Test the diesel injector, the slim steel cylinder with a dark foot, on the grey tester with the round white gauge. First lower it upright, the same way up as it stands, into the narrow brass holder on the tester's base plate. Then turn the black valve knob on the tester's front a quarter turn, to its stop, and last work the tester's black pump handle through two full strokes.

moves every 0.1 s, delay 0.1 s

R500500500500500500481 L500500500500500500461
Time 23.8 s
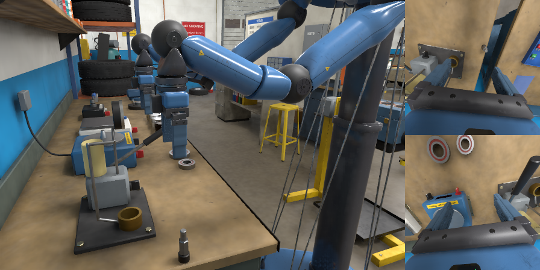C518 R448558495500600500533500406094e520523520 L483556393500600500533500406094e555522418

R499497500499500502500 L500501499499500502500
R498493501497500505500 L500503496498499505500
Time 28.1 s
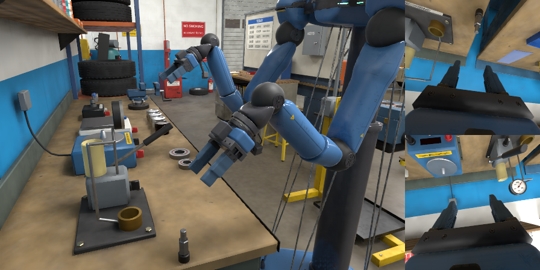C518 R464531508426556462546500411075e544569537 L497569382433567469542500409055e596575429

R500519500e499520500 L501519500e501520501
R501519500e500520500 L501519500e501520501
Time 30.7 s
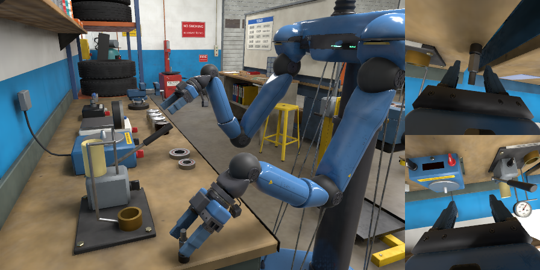C518 R463559508426556462546500411075e543598536 L485609377433567469542500409055e590602426

hold
L500499500500500501460
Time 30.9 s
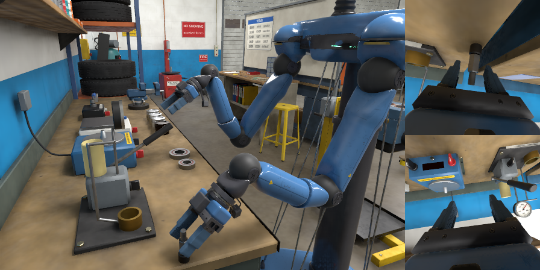C518 R464559508426556462546500411075e543598536 L485609377433567469542500409055e590602426

L500499500500500501460
L501500500500499500460
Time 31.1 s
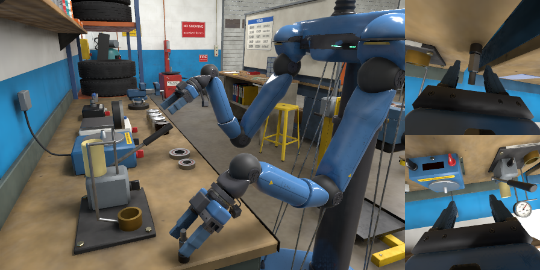C518 R464559508426556462546500411075e543598536 L485609377433567469542500409055e591603426

hold
L500500500500500500465
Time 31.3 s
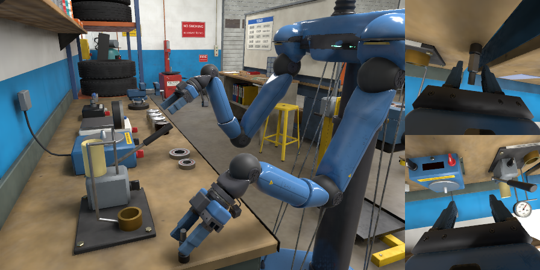C518 R464559508426556462546500411075e543598536 L486609377433567468543500410037e591603426

hold
hold
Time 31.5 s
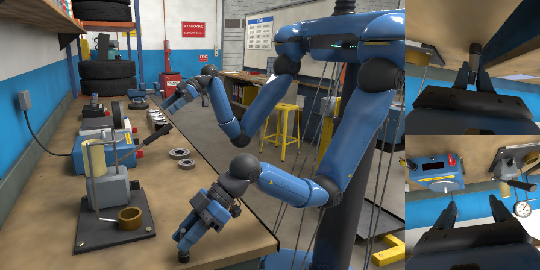C518 R464559508426556462546500411075e543598536 L485609377433567468543500410022e591603426

hold
L500498500
L500490500
L499480501
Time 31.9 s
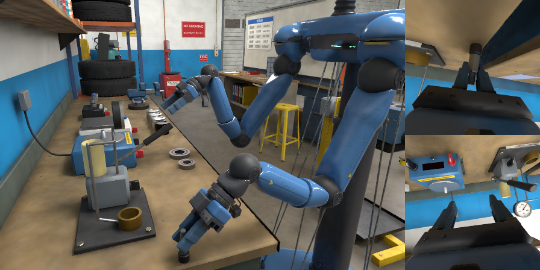C518 R464559508426556462546500411075e543598536 L486609377433567468543500410022e591603426

L494470505500501500500
L488464510499503500500
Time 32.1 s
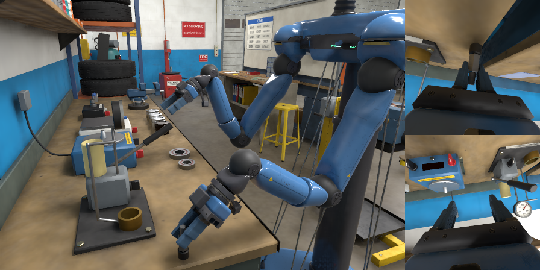C518 R463560508426556463546500411075e543598536 L485605377433567468543500410022e589602426

L477470518499504500500
L468480525500505500500
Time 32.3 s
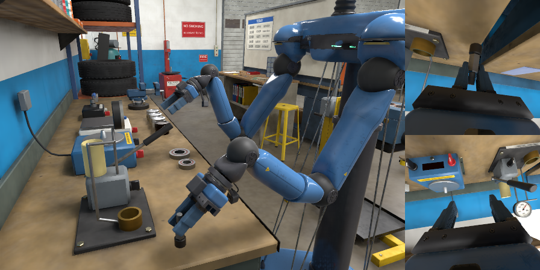C518 R464559508426556463546500411075e543598536 L483597379432567469541500409022e584599425

L463490528500507500500
L462497529500507500500
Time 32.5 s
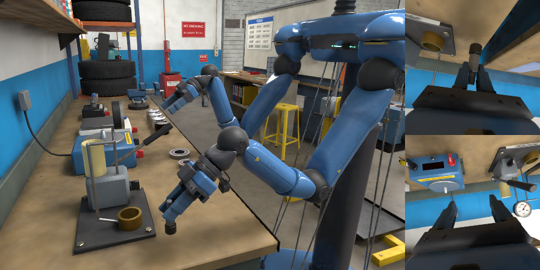C518 R464559508426556463546500411075e543598536 L475592384431567472538500407022e579596425

L462500530500507501500
L463500530500507501500
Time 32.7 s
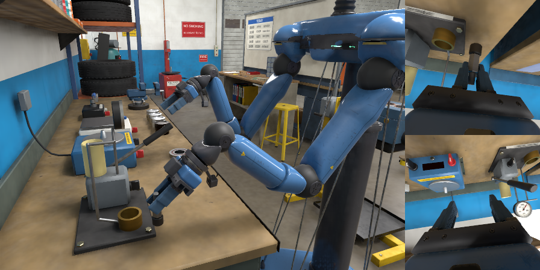C518 R463560508426556463546500411075e543598536 L467592391430567476533500405022e573593426

L465500528500507500500
L469500525500506500500
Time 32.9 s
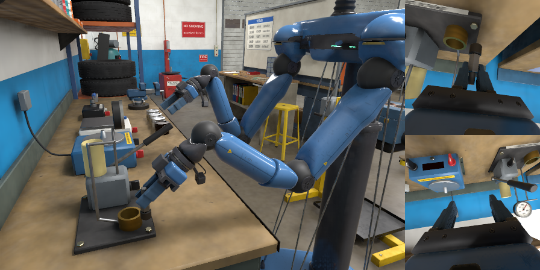C518 R464560508426556463546500411075e543598536 L458592397429567479527500404022e569590428

L477500519500505501500
L484500513500503501500
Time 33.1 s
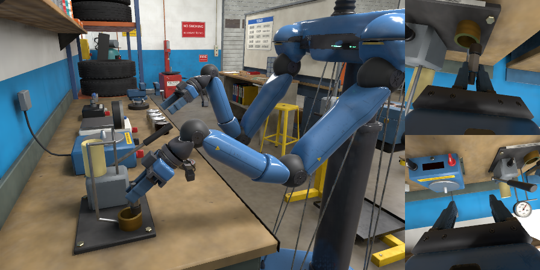C518 R463560508426556463546500411075e543598536 L449592404428567483522500402022e563585430

L493499506
L499498501
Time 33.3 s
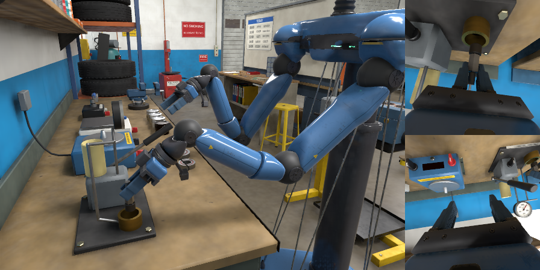C518 R463560508426556463546500411075e543598536 L447593406427567485520500402022e562584430

L501499500
hold
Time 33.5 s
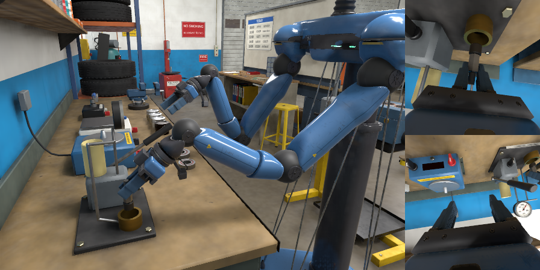C518 R464560508426556462546500411075e543598536 L446592406427567485520500402022e562584430

L501501500
L501508500
L500515500
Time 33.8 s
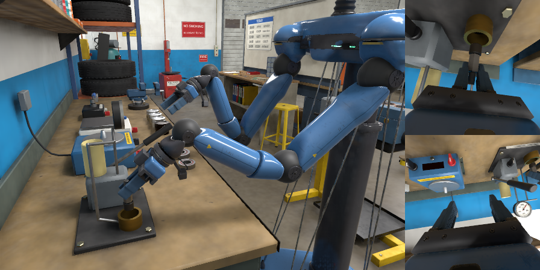C518 R464560508426556462546500411075e543598536 L446593406427567485520500402022e562584430

L500518500
L501518500
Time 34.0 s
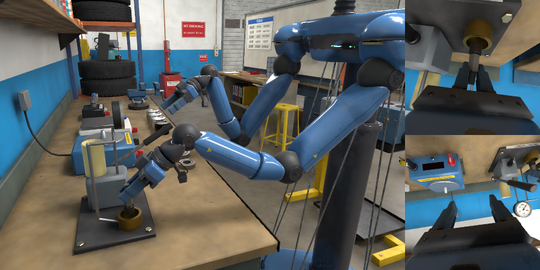C518 R464560508426556462546500411075e543598536 L446596406427567485520500402022e563585430

L501514500
L501510500
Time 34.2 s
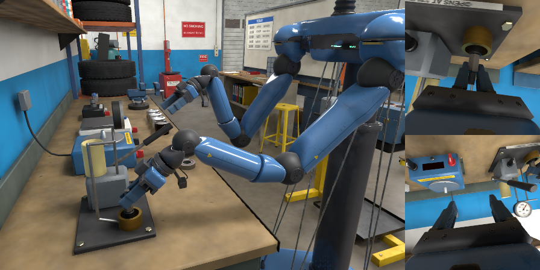C518 R463560508426556462546500411075e543598536 L446600406427567485520500402022e564586430

L501508500
L501506500
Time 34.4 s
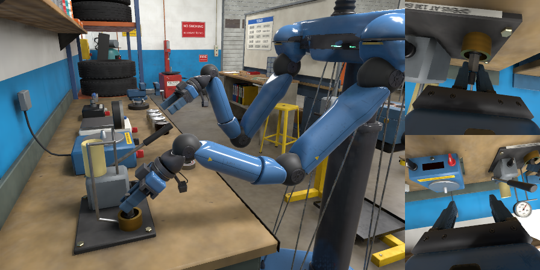C518 R463560508426556462546500411075e543598536 L446603406427567485520500402022e564587431

L500503500
hold
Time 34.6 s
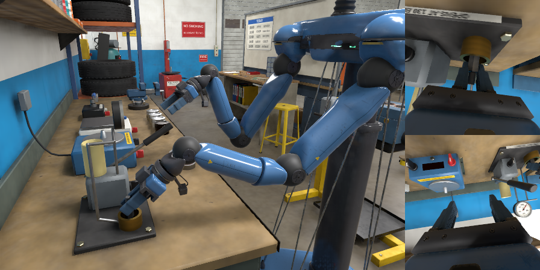C518 R463560508426556462546500411075e543598536 L446605406427567485520500402022e565587431

hold
hold
